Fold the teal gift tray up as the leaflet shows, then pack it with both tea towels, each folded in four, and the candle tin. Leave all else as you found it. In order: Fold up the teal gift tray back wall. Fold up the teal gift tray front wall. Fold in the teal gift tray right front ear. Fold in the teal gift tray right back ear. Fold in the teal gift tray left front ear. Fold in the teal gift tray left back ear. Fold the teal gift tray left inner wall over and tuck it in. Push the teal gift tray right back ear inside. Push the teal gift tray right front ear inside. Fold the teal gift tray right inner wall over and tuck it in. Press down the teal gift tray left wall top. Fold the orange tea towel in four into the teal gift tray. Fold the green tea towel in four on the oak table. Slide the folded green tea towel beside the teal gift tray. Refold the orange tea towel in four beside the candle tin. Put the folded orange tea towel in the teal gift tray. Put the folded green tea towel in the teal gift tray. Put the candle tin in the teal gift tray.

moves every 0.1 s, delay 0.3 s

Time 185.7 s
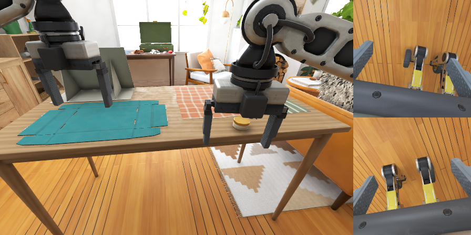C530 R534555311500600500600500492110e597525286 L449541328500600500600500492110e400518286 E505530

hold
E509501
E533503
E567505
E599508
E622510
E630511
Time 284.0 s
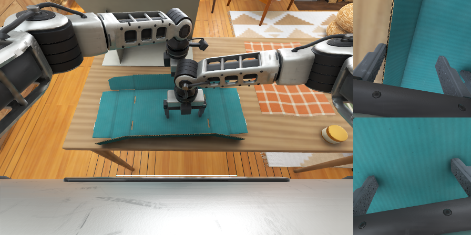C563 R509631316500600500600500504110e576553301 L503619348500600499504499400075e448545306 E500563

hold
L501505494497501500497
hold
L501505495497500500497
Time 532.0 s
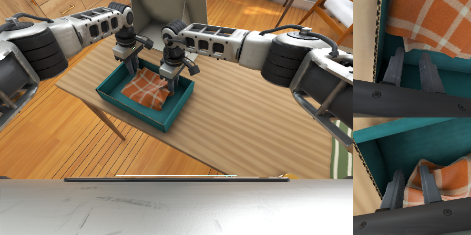C563 R499625343496600493451491413024e556552303 L458625366496600493451492413024e438549304 E500563

R509468489503500498512 L497468496503500498512
R510463482503500498500 L494463491504500497500e460481493
R513463475503500498510 L492463487504500497510e460480490
R517470473502500498500 L493470487
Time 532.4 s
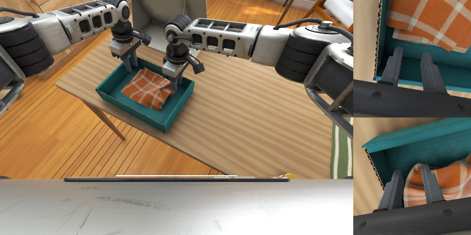C563 R503618341497600496451495413028e564549304 L456618366497600495451494413028e431546304 E500563

R518480476 L495480489
R511491486 L497491494
R504497495 L499497498
hold
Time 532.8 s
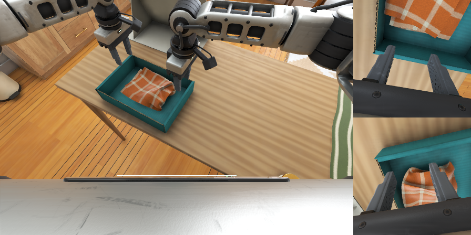C563 R508603331500600501451501413050e575542305 L454603361500600501451501413050e416538300 E500563

hold
L502506496500500500489
L505513491500500500468
L508520486
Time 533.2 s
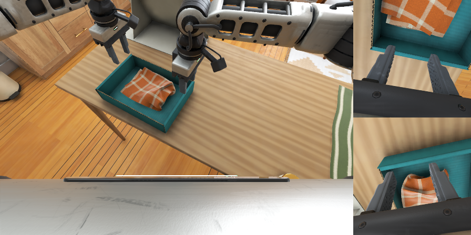C563 R511601327500600500451500413050e579541304 L453601359500600500451500413050e413537299 E500563

L509524484500500500482
L509528483
L508529485
L506531489
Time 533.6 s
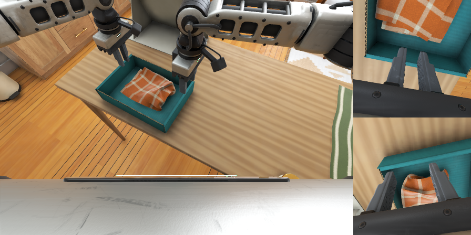C563 R511601327500600500451500413050e579541304 L455606356500600500451500413018e413540298 E500563

L503531493
L501526496
L501518498
L501509500
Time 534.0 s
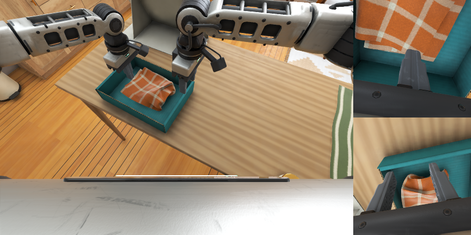C563 R511601327500600500451500413050e579541304 L458618350500600500451500413000e412546297 E500563

L500503500
hold
hold
hold
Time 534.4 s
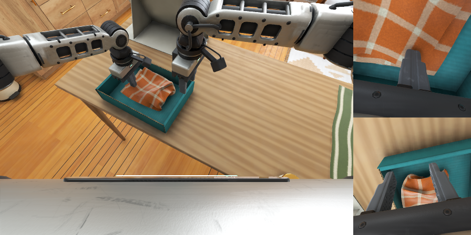C563 R511601327500600500451500413050e579541304 L459627349500600500451500413000e414550296 E500563

L500501500
hold
L500501500
L500501500
L500502500
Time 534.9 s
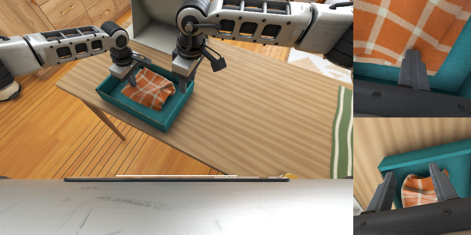C563 R511601327500600500451500413050e579541304 L459627349500600500451500413000e414550296 E500563

hold
L500501500
L500501500
L500502500
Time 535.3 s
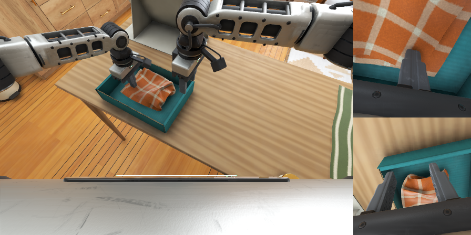C563 R511601327500600500451500413050e579541304 L459628349500600500451500413000e414550296 E500563

hold
L498501499
L497501497
L496502495
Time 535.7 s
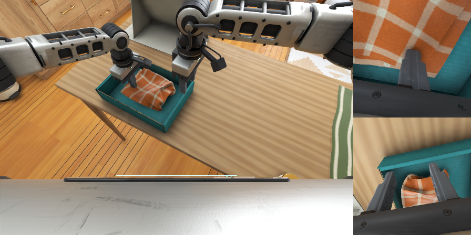C563 R511601327500600500451500413050e579541304 L459628348500600500451500413000e414551296 E500563

L496502495
L496502495
L495502495
L495502495
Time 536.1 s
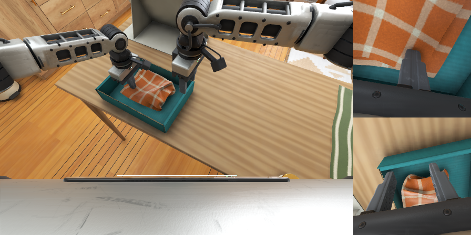C563 R511601327500600500451500413050e579541304 L458629347500600500451500413000e413551295 E500563

L496502495
L496502495
L495502495
L495502495
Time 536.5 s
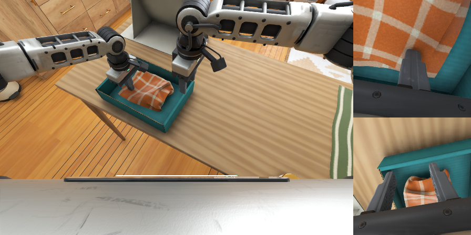C563 R511601327500600500451500413050e579541304 L456629346500600501451501413000e411551294 E500563

L496502495
L497502496
hold
hold
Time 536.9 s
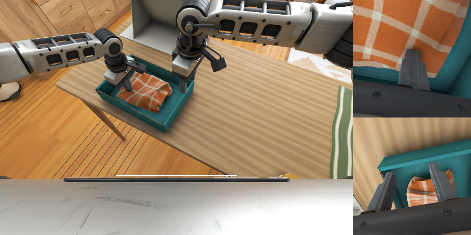C563 R511601327500600500451500413050e579541304 L454629344500600501451501413000e408551292 E500563

hold
R507500499500498500500 L499494499499500500514
R516499498500496500500 L499486499499500500512
R526498496500493500500 L501476500500500500500
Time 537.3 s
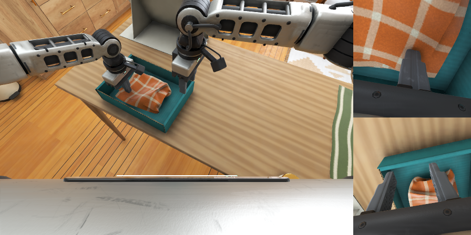C563 R511601327500600500451500413050e579541304 L453629343500600501451501413000e408551292 E500563

R532498494500491500500 L501470500500500500507
R535499494500491500500 L502469499500499500500
R536499494500491500500 L504471497500497500507
R536498495499490500500 L508477494500493500500
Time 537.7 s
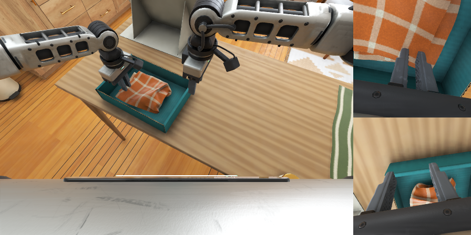C563 R519600326500600500458500409050e585541302 L453621343500600500451500413012e406548292 E500563

R535498495499490500500 L512482490500489500507
R535498495500490500500 L515485487499487500500
R535498494500491500500 L516486486499486500507
R535498494500491500500 L517487486500485500500e503494504
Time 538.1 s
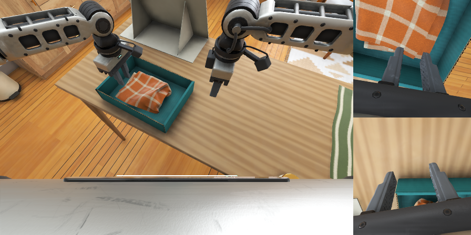C563 R535599324500600500472500404050e599539295 L456610341500600500458501409033e404543292 E500563

R535499494500491499500 L517487486500485500506
R535499493500490499500 L517487486499485500500
R534499494499491500500 L516487487499486500504
R528499496499493500500 L513489489500489500500
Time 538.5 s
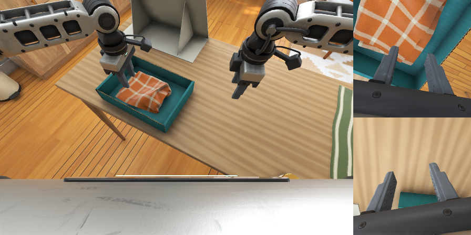C563 R550599321500600501486500401050e611537285 L463604335500600500478500402046e404542293 E500563

R520499497500495500500 L509493492500492500500
R510499498500497500500 L504497496
R503500500
L500500500
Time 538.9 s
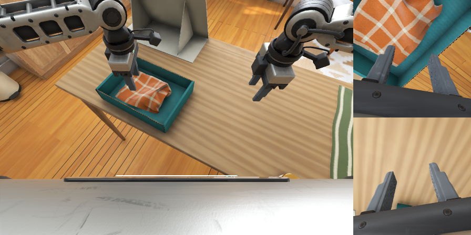C563 R563598319500600500498500400050e619535276 L469599329500600500497500400050e406540294 E500563

L500500500
hold
L500500500500499500500 B500500497
B500500492
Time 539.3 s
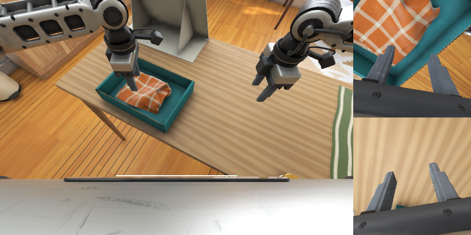C563 R565598319500600500500500400050e621534273 L470598329500600500499500400050e406540294 E500563

B500500487
B500500482
B500500477
R501500499 L501500500 B500500471
B500500466
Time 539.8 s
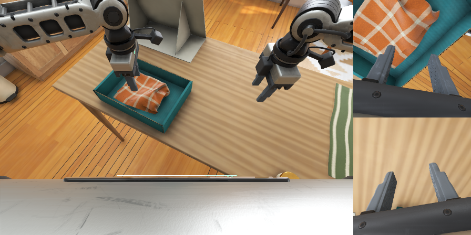C563 R565598319500600500500500400050e621534274 L470598329500600500500500400050e406540294 E500563

B500500462
B500500457
L500500500500501500500 B500500452
B500500448
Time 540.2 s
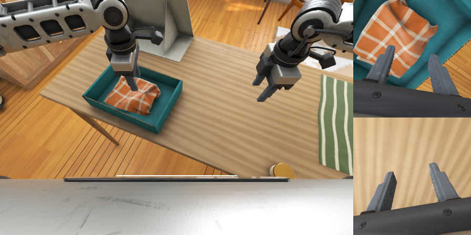C563 R565598319500600500499500400050e621534273 L470598329500600500500500400050e407540295 E500563

B500500444
B500500440
B500500436
R501500500 B500500432
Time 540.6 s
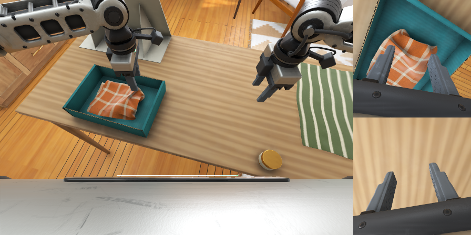C563 R565598318500600500499500400050e621534273 L470598329500600500499500400050e407540295 E500563

L501500500 B500500429
B500500426
B500500424
B500500422
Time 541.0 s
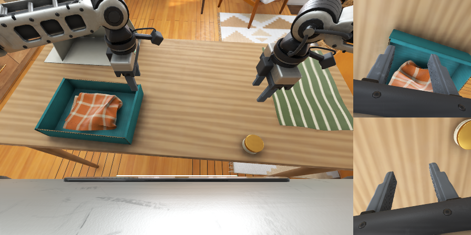C563 R565598318500600500499500400050e621534273 L470598329500600500499500400050e407540295 E500563

B500500419
B500500417
B500500416
B500500416
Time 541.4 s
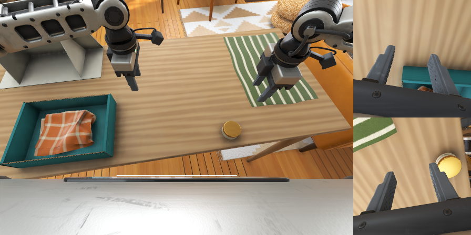C563 R566598318500600500499500400050e621534273 L470598329500600500499500400050e407540295 E500563

B500500415
B500500414
B500500413
B500500414
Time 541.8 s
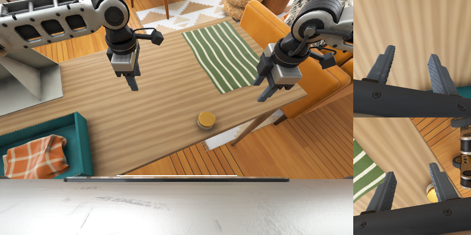C563 R566598318500600500499500400050e621534273 L470598329500600500499500400050e407540295 E500563

B500500415
B500500416
B500500417
B500500419
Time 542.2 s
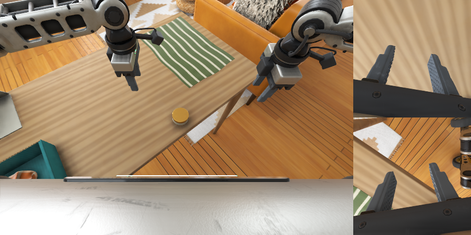C563 R566598318500600500499500400050e621534273 L470598329500600500499500400050e407540295 E500563

B500500420
B500500422
B500500425
B500500429
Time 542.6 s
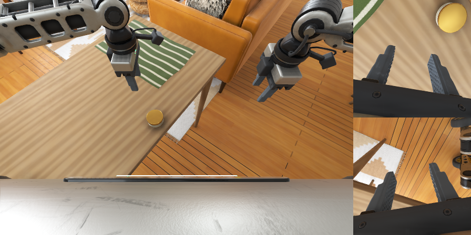C563 R566598318500600500499500400050e621534273 L470598329500600500499500400050e407540295 E500563

B500500432
B500500434
B500500438
B500500442
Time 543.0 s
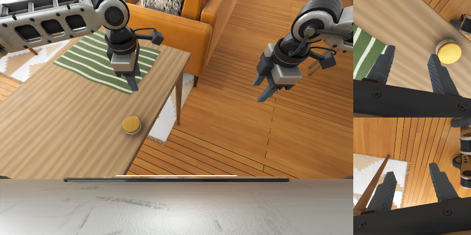C563 R566598319500600500499500400050e621534273 L470598329500600500499500400050e407540295 E500563

B500500446
L499500500 B500500450
B500500455
R499500500 B500500460
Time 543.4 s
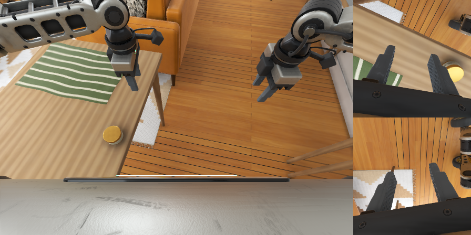C563 R566598319500600500499500400050e621534273 L470598329500600500499500400050e407540295 E500563

B500500465
B500500469
B500500474
B500500480
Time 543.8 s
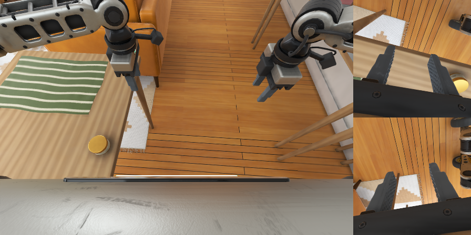C563 R565598319500600500499500400050e621534273 L470598329500600500499500400050e407540295 E500563

B500500485
R499500501 L499500500 B500500490
hold
B505500499
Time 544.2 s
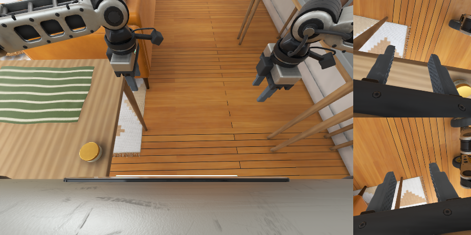C563 R565598319500600500500500400050e621534273 L470598329500600500499500400050e407540295 E500563

B516500500
B529500500
B541500500
B551500500
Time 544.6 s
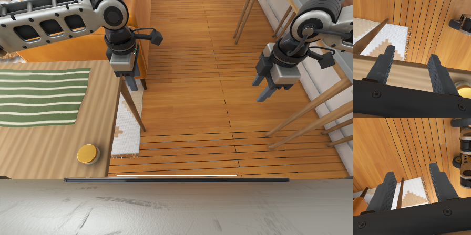C563 R565598319500600500499500400050e621534274 L470598329500600500499500400050e406540295 E500563

B558500500
B562500500
B563500500
B561500500
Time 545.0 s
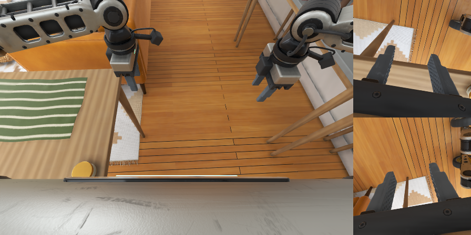C563 R565598319500600500500500400050e621534274 L470598329500600500499500400050e406540295 E500563

B556500500
B548500500
B538500500
B527500500
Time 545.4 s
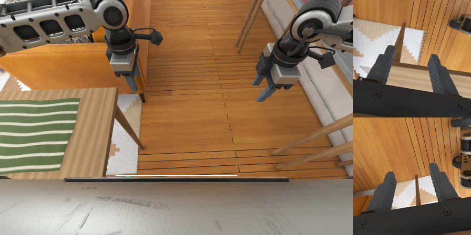C563 R565598319500600500499500400050e621534273 L470598329500600500499500400050e406540294 E500563

B514500500
B503500502
R500499498 B499500507
B500500514
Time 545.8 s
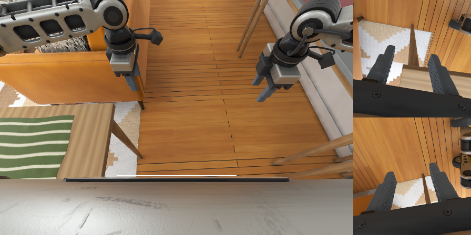C563 R565598319500600500499500400050e621534273 L470598329500600499499499400050e406540294 E500563

B503500521
L499500501500499500500 B504500528
L499500500 B504500535
R499500500 B504500541
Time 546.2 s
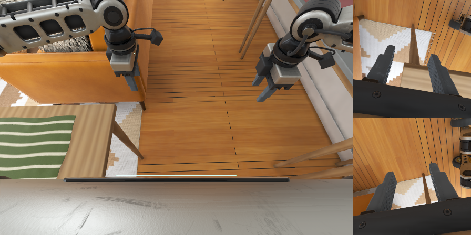C563 R565598319500600500499500400050e621534274 L470598329500600500499500400050e406540295 E500563

B505500547
B506500553
B507501558
L499500499 B507501563
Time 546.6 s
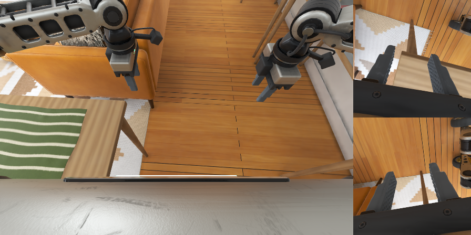C563 R565598319500600500500500400050e621534274 L470598329500600500500500400050e406540294 E500563

B507500568
B507500572
R500500501 B507501575
B508501578
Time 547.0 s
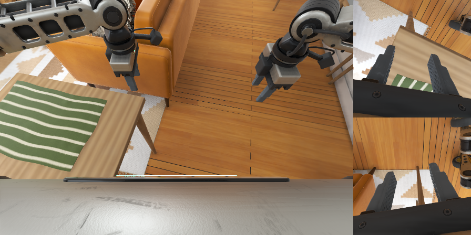C563 R565598319500600500500500400050e621534274 L469598329500600500500500400050e406540294 E500563

B508501580
B508500582
B509500583
B509501584
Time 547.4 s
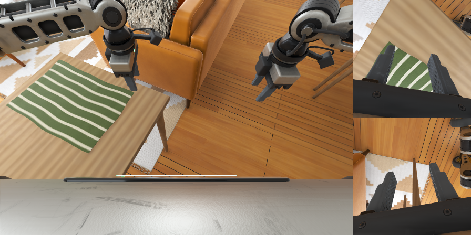C563 R565598319500600500500500400050e621534274 L469598329500600500500500400050e406540294 E500563

B509501584
B508501584
B508500583
B508500581
